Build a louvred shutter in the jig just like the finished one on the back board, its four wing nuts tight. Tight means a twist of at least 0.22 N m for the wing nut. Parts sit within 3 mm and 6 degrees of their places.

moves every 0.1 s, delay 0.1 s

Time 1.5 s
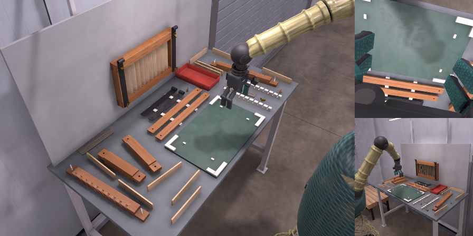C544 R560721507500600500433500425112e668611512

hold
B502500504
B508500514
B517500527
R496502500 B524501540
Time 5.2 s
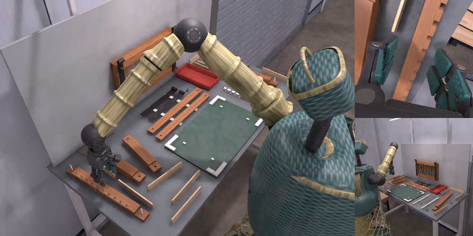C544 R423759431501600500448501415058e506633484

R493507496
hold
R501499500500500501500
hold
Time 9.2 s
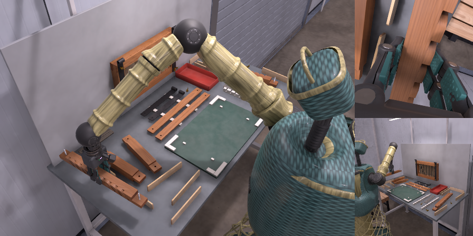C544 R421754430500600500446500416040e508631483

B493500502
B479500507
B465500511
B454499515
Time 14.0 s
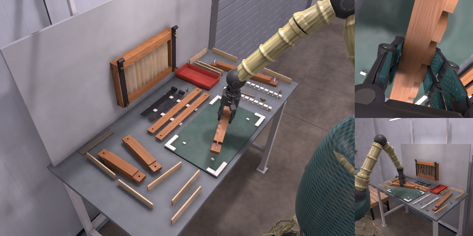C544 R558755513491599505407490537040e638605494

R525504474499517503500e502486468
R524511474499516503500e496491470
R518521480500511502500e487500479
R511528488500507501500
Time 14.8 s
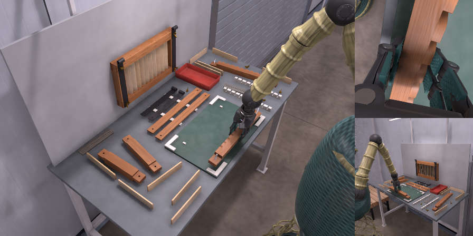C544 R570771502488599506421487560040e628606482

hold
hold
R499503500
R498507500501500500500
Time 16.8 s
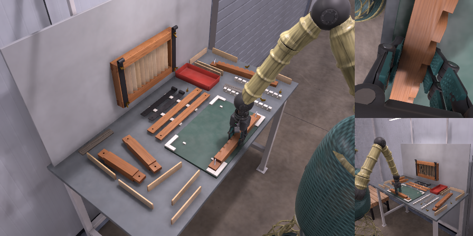C544 R569778502500600501420500560040e621612489

hold
R500500500500500500514
hold
hold
hold
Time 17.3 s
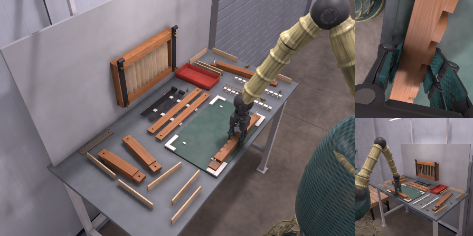C544 R569778502500600501420500560040e621612490

hold
hold
hold
hold
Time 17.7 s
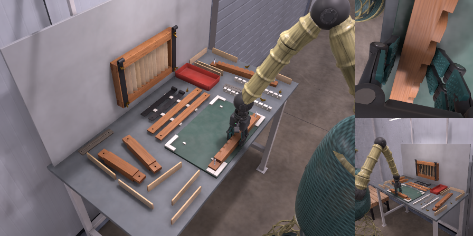C544 R569778502500600501420500560054e621612490

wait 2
R500488499
R500475500500500500504
R502464505500498500500
R503460512500496500500
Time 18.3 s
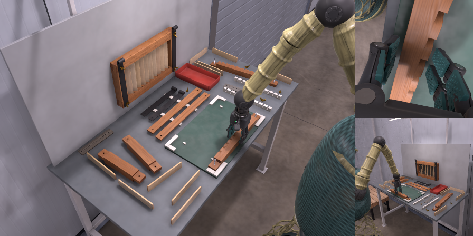C544 R569771503500600501420500560057e629607488

R506471529500491500500e535491521
R508486544500485499500e531502539
R510497552500483499500
R511500553500483500500
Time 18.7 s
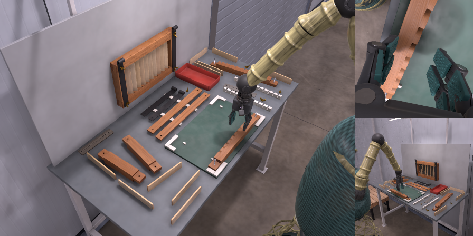C544 R572760517500600501411500545058e643606502

R511500552500482500500
R512500551500482499500e526515542
R511501552501483499500e526517540
R511501552501483500500e526518537
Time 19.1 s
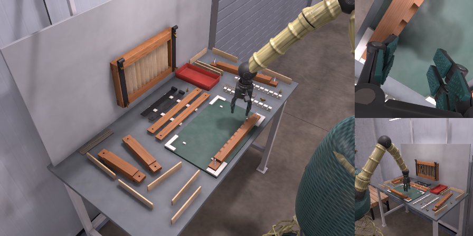C544 R577760540500600500402500519058e655613521

R511501551501483500500e526519534
R511500551501483500500
R511500552500482500500
R510500552500482500500
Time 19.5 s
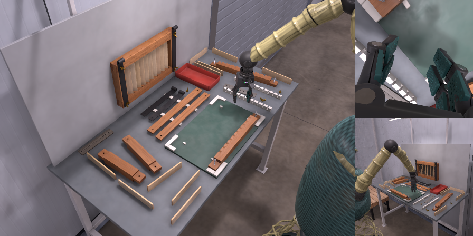C544 R582760563500600500400500493058e668623536

R511501552501483500500e522524528
R510500551501483500500e521525526
R510500551501483500500e518525524
R511500551501483500500e516525522
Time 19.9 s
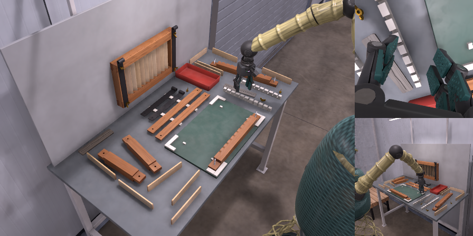C544 R586760587500600500406500466058e677634549

R511500551501483500500e514526520
R511500551501482500500e512527519
R510500550501482500500e509527518
R510500551501483500500
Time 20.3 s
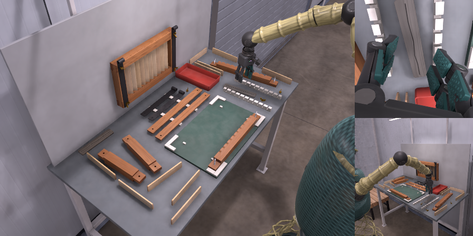C544 R591760610500600500419500441058e683646558

R510500551500483500500
R510500550500483500500
R509500547501484500500
R508500543501485500500e496524511
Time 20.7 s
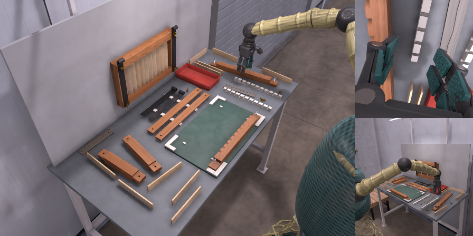C544 R596760633500600499437499422058e682658564

R506501532501489500500e497520509
R504503522501493500500
R501501510501496500500
R499499502
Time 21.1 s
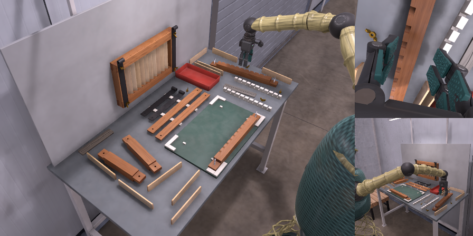C544 R598761646500600499450499414058e681665567

hold
hold
hold
R499500499
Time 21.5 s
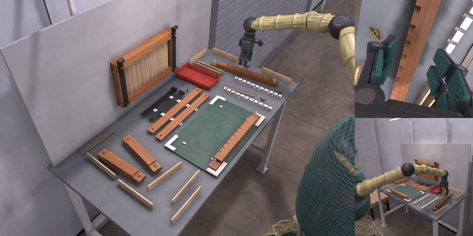C544 R598761646500600499450500413058e681665567

R498505499
R500514499
R500523499501500500500
R500526500
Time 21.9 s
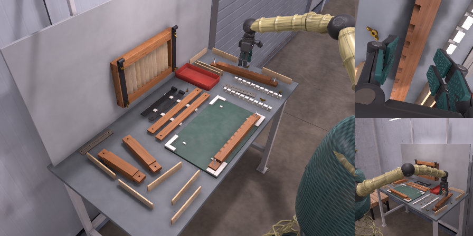C544 R598766646500600500450500413058e680667568

R500525500
R500523499
R500519499e500512504
R500517499
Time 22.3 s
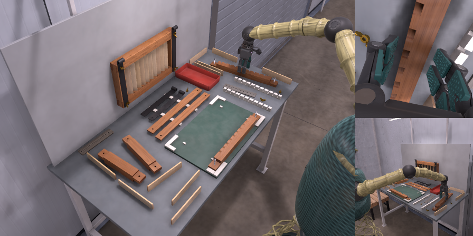C544 R598777646500600500450500413058e678672570

R500513499
hold
hold
R500499499500500500460
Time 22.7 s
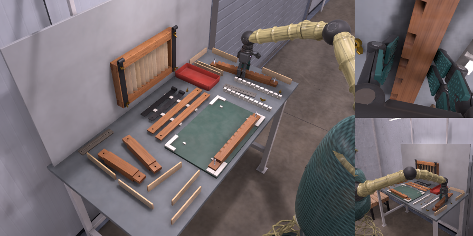C544 R598781646500600500450500413058e678674570

R500500500500500500460
R500500500500500500460
R500499499500500500460
R500499499500500500490
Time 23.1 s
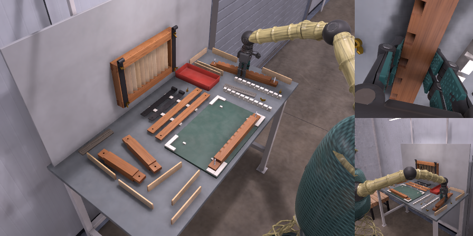C544 R598781646500600500450500413040e678674570

R499499499500500500490
R499499500500500500490
hold
R500499499
R500499499
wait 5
R500498499
hold
hold
R499486499
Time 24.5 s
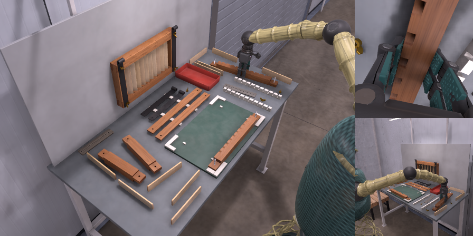C544 R598781646500600500450500413040e678674570

R499473499
R498459497
R497452494500502500500e506478493
R489457483500507500500e502475491
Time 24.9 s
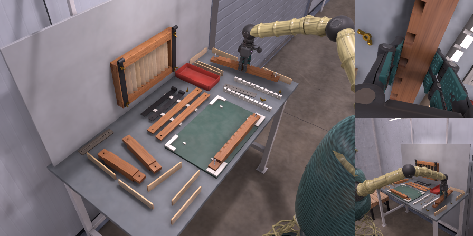C544 R597766645500600500449500414040e680666567

R480467471499512499500e495474488
R474481463499516498500
R471490459499517499500
R471495458499517499500
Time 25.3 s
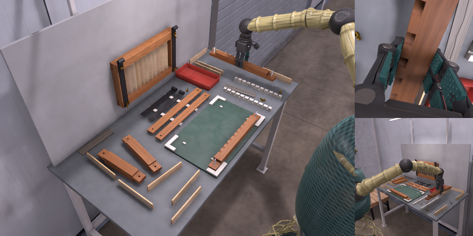C544 R587757630501600499430500428040e676655562

R473496459498517499500e482483488
R472496458498517499500e481484488
R472496458499518498500e478483486
R472495458499518498500e476483485
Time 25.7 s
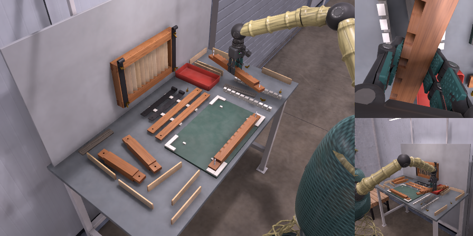C544 R575756612503600497413501450040e667647556

R471496457499517498500e475485484
R471497458499517499500
R471497458499517499500
R473497459500517498500
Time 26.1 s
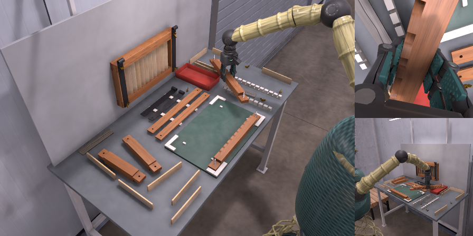C544 R563755593505600495403503476040e655640548

R473497459500517498500e473488480
R472498459499517498500e474490481
R473499460499517498500e472491479
R473499460500517498500e471491477
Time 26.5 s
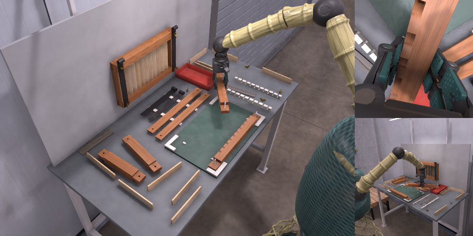C544 R551755575507600493400507504040e642635538

R472499458500517498500e471492475
R472499458500517498500e471493474
R473499459500517498500e471494473
R473499460500517498500e471495473
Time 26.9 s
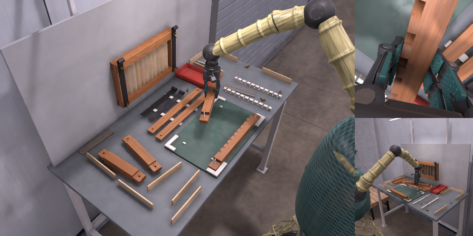C544 R539755557508599492406510531040e628632526

R473500459500517498500e471497472
R474505460501516497500e471500474
R476511464501515497500e472505477
R483521475500511499500e476510486
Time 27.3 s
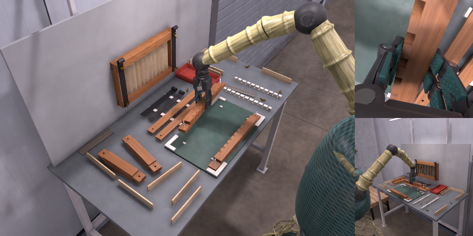C544 R527758539511599491417514555040e615632514

R490528485499506500500
R496527494
R499520499
R500510499
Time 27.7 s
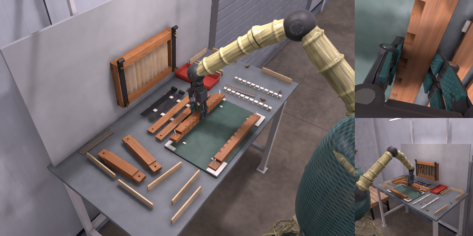C544 R525770535510599489421515559040e609638513

hold
hold
hold
R500499501
hold
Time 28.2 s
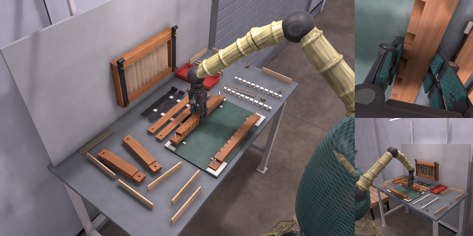C544 R525771535510599489420514559040e608638513

R501499501
hold
hold
R500499500
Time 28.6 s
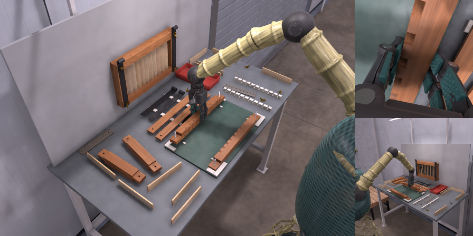C544 R525771536510599489420514559040e609638514

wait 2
R500503499
R501507499500501499500
R501509500
R501507501
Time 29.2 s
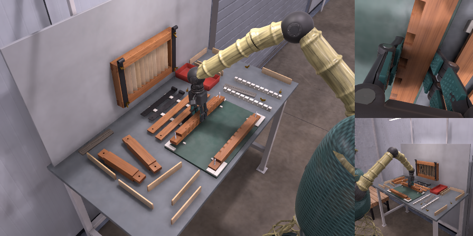C544 R525773536511599489421515560040e607640514

R502504502501500500500
R502501502
R500501501501500499500
R499502501502500499500
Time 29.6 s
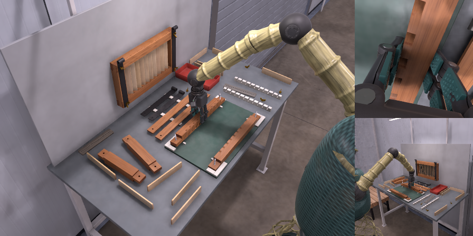C544 R525775536511599490421515560040e606641513

R498502501
R498500501502499501500
R499500500503500504500
R500501500505500506500e505491496
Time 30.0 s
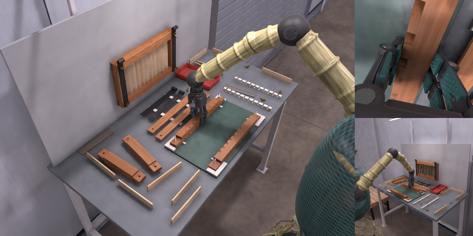C544 R525777536511599493421513560040e605640512

R500502500505500506500
R500502499504500506500
R500502499503500504500
R500502499
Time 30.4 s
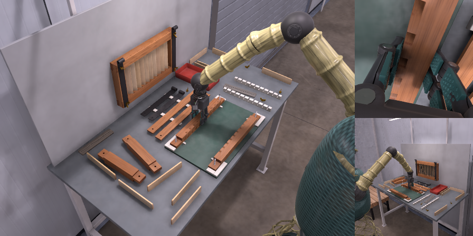C544 R525778536502600500420502560040e607636509

hold
R500500500
hold
hold
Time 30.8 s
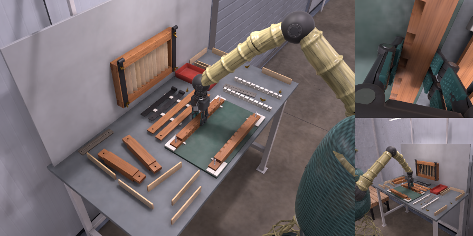C544 R525779536501600500420501560040e607636509

R500500500500500500514
hold
hold
hold
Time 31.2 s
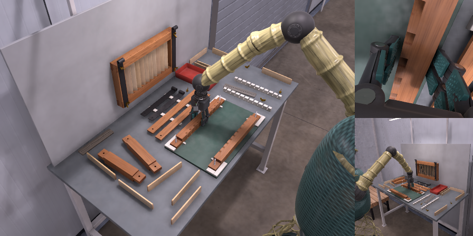C544 R525779536501600500420501560054e607636509

hold
hold
hold
R500500499
R500500498
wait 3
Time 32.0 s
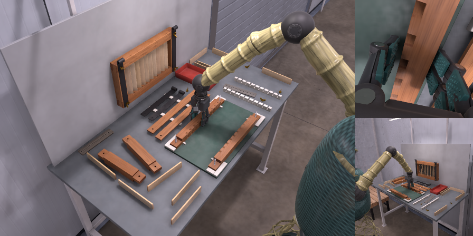C544 R525779535501600500420501560054e607636509

R500491500
R500482500
R500472499
R500467499
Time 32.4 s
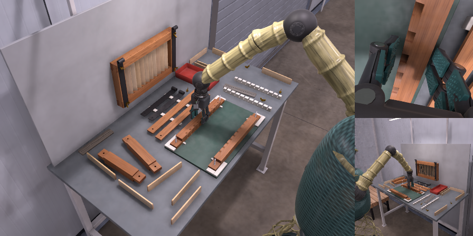C544 R525772535501600500420501560054e609632507

R500467500e514483496
R501470501e513486497
R501476501500500500500e510489497
R500484500e507493498
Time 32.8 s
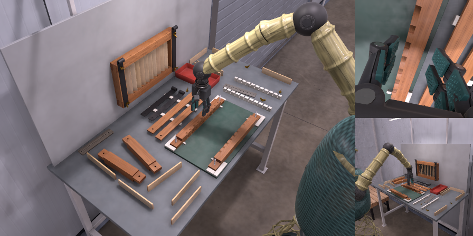C544 R526758536501600500420501560054e615626505

R499492499
hold
hold
hold
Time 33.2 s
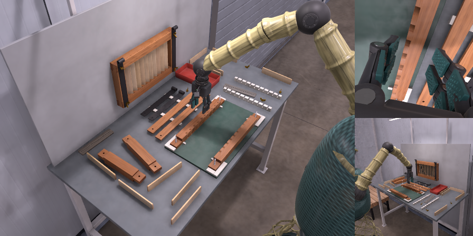C544 R525756536501600500420501560054e616625505

hold
B504500507
B510500519
R497501500 B517500533
R497501499 B523501545
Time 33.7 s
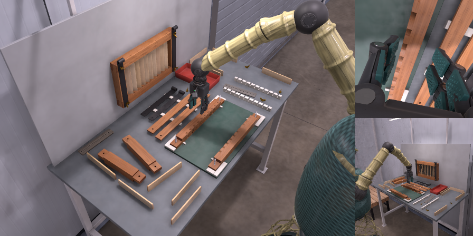C544 R518756532501600500418500557054e607625506

B529501556
R499500498 B533502563
B536502570
B537503571
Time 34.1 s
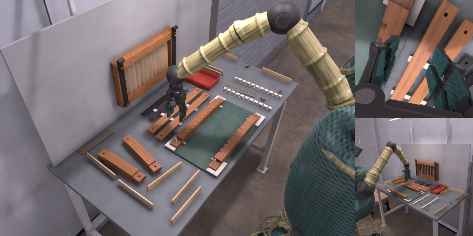C544 R487756514501600500409501541054e577625503

B538503573
B536502568
B533502562
R501499500 B529502556
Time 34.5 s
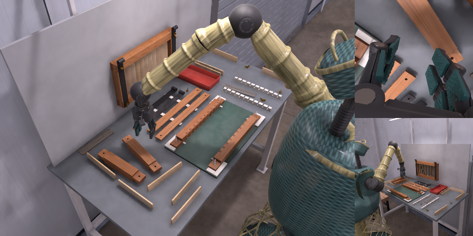C544 R454757485501600501402501521054e545625495

B524501544
B517501531
R502499502 B510501519
hold
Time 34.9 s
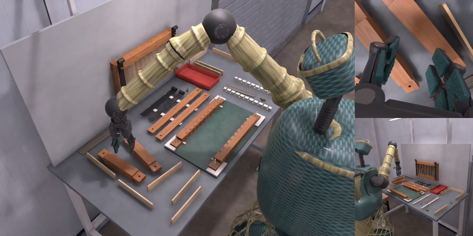C544 R438757466501600501400501509054e530625488

R502498501
R501499501
hold
hold
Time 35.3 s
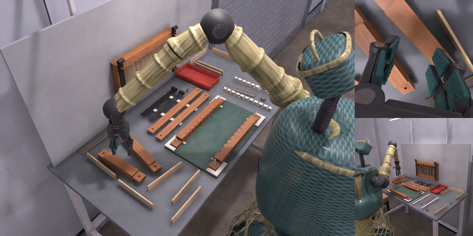C544 R438756466501600501400501508054e530625488

hold
R501499500
hold
hold
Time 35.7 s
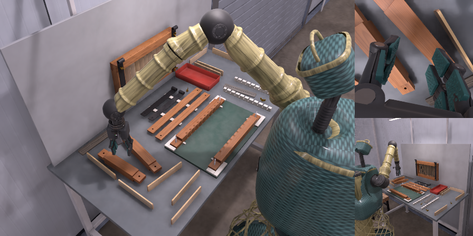C544 R438756466501600501400501508054e530625488

R493501500500494500466
R486502500500487500500
R479503500500480500500
R475504499500476500500
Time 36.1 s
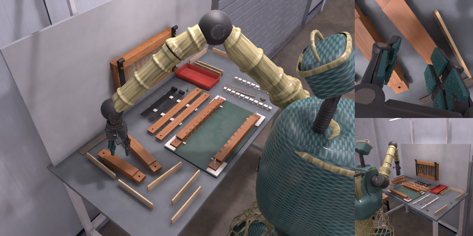C544 R434757466501600501400501494028e527629491

R472504499499473500500
R470504499499471500500e481528518
R470504499500471501500e481529516
R471504500500473501500
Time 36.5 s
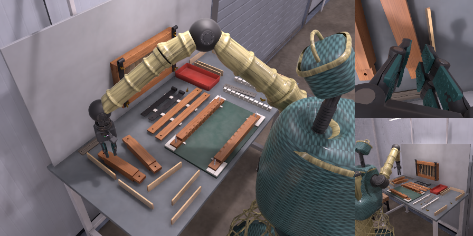C544 R421758465501600500412501453020e518642498

R476504499500477500500
R480504499500481501500
R486504499500486501500
R491503500500491501500
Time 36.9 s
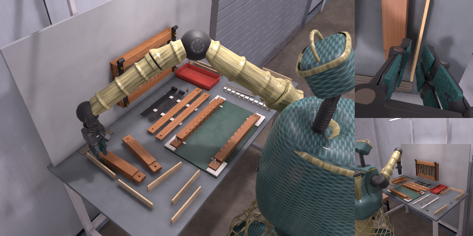C544 R410760465501600500432501427020e513651500

R496502499500496501500
R499501499500499500500
hold
hold
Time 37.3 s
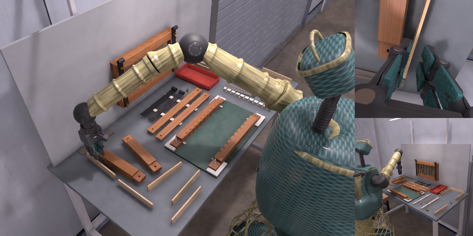C544 R409761465501600500437501423020e512653500

R500510500
R501521499
R501528499
R500529500e494515503
